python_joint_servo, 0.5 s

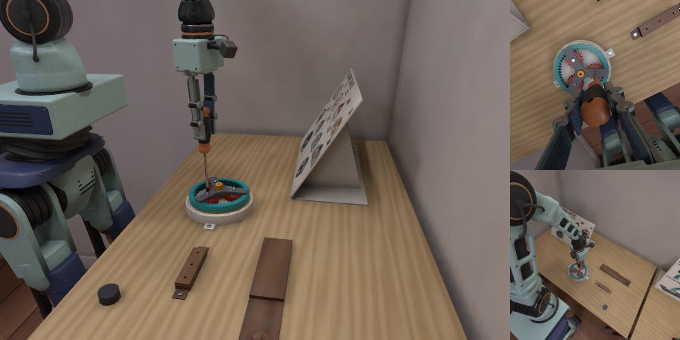R joints -20 14 -16 137 8 30 -168, 349 30 219, 0 0 -100, -24 -97 0, 31. Torso joints 450. Base. Camera 600 -701 466, -17 89 -42, 98 19 -1
arm.servo_j([-0.356, 0.248, -0.282, 2.390, 0.138, 0.516, -2.935])
arm.gripper.move(0.031)
torso.move(0.450)
base.move(0.000, 0.000, 0.000)

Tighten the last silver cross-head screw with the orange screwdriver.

arm.servo_j([-0.404, 0.264, -0.338, 2.398, 0.181, 0.500, -2.648])
arm.gripper.move(0.020)
